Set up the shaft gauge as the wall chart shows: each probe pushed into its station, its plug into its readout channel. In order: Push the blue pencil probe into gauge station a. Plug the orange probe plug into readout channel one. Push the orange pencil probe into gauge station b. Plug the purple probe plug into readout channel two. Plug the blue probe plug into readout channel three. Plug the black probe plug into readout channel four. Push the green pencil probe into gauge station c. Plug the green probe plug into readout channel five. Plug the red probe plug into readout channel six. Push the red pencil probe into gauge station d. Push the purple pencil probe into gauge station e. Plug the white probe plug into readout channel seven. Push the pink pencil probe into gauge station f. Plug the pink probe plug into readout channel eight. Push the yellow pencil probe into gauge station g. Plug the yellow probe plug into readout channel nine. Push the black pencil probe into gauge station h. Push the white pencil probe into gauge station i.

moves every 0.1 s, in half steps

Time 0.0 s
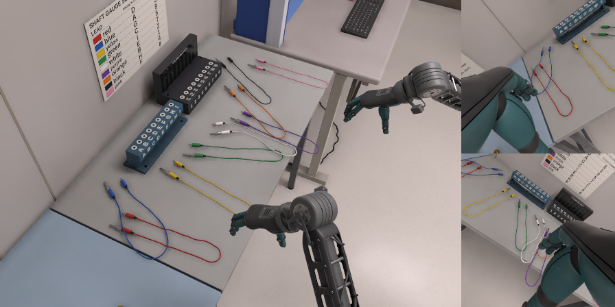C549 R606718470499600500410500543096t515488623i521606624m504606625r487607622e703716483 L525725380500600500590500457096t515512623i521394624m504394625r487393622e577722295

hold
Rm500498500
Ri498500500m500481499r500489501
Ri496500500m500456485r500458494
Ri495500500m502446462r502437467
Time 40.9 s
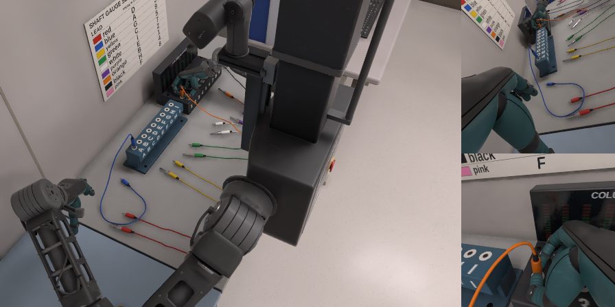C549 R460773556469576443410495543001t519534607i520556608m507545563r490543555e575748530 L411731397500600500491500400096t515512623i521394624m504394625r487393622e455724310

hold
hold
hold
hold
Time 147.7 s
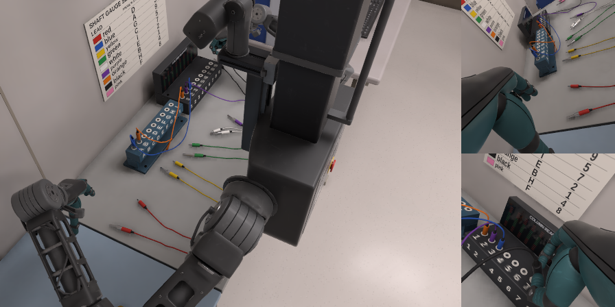C549 R496747587479597487403480511002t518534606i519557608m506545563r490543556e596726538 L412731397500600500491500400096t515512623i521394624m504394625r487393622e455724310

R467494442467516497500
R464498445467516497500
R458504449467516497500e493494508
R453518462467516497500e487492512
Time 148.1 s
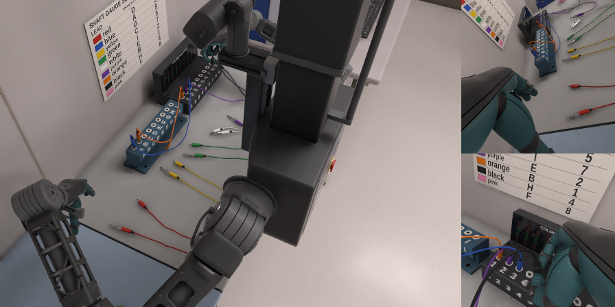C549 R488747576478592468404486525002t518534606i519557608m506545563r490543556e595726539 L412731397500600500491500400096t515512623i521394624m504394625r487393622e455724310

R448534479467516497500t501508496e474496516
R447544498466516499500t501507497i501492496e463502518
R451550510468516500500t501506497i501493496e456512513
R456556513477512499500t501507496i501492495
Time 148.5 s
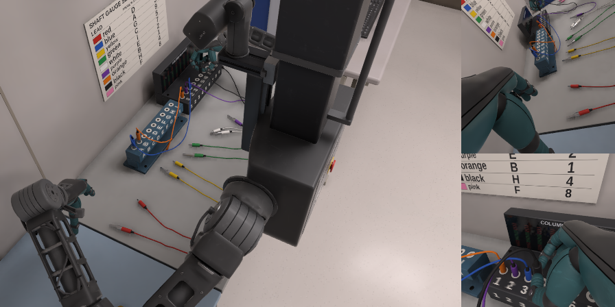C549 R476757574474580446408497540002t518534606i519557608m506545563r490543556e587726542 L412731397500600500491500400096t515512623i521394624m504394625r487393622e454724310

R462558509486508499500t501508496
R472550506t501509495i502491494
R483540504t501507496i502492495
R493522501t500504498i501495497
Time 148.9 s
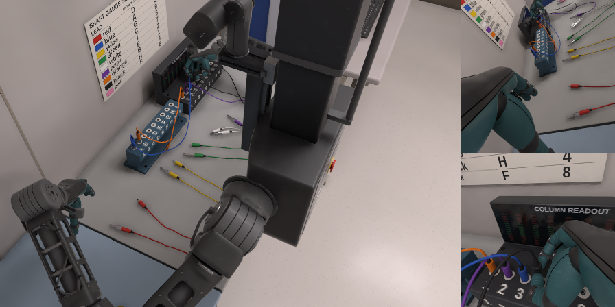C549 R471766575473578443409499542002t518534606i519557608m506545563r490543556e579731542 L412731397500600500491500400096t515512623i521394624m504394625r487393622e454724310

R500508500t500503498
hold
Rm500500501
hold
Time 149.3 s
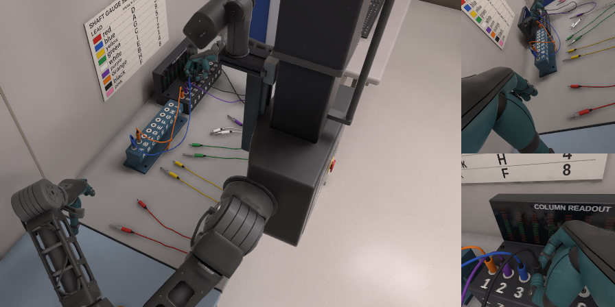C549 R471767575473578444409499542002t518534606i519557608m506545563r490543556e579732541 L412731397500600500491500400096t515512623i521394624m504394625r487393622e454724310

hold
hold
hold
hold
